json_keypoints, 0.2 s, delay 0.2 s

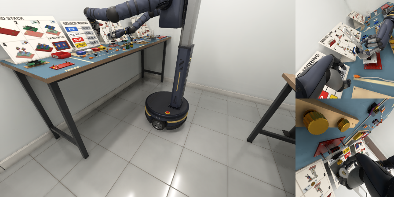R 662 90 958, 100 2 1, -1 92 -38, 26, tips 14 26 124, 24 67 125, 7 67 125, -10 43 56, -22 42 51. L 694 242 981, 15 -21 -97, -55 79 -26, 20, tips 15 -23 124, 15 -71 125, 6 -43 74, -9 -40 66, -22 -39 59. Base. Camera -370 1202 1127, 39 -73 -55, -88 -48 2
{"right": {"points": [541.9, 87.9, 956.1, 662.1, 69.0, 966.8, 661.5, 111.9, 948.9], "thumb": [14.1, 25.8, 124.4], "index": [23.6, 67.4, 125.3], "middle": [7.1, 67.0, 125.2], "ring": [-10.3, 42.9, 56.2], "little": [-21.8, 41.6, 50.9]}, "left": {"points": [675.6, 267.5, 1097.2, 682.9, 257.8, 976.2, 704.7, 226.5, 986.5], "thumb": [15.1, -22.6, 124.3], "index": [15.1, -70.9, 125.3], "middle": [6.5, -43.4, 74.0], "ring": [-9.5, -40.4, 65.6], "little": [-21.5, -39.5, 59.1]}, "base": [0.0, 0.0, 0.000]}

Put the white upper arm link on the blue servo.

{"right": {"points": [543.1, 87.8, 956.1, 663.5, 61.6, 969.7, 662.7, 118.7, 945.9], "thumb": [14.3, 17.9, 124.4], "index": [23.7, 75.1, 125.3], "middle": [7.0, 76.2, 125.4], "ring": [-10.3, 41.4, 59.2], "little": [-21.4, 39.6, 52.9]}, "left": {"points": [675.7, 267.5, 1096.9, 682.8, 258.0, 975.9, 704.9, 226.4, 986.2], "thumb": [15.2, -22.3, 124.3], "index": [15.4, -70.9, 125.0], "middle": [6.4, -43.4, 74.2], "ring": [-9.5, -40.4, 65.4], "little": [-21.4, -39.5, 59.2]}, "base": [0.1, 0.0, 0.000]}
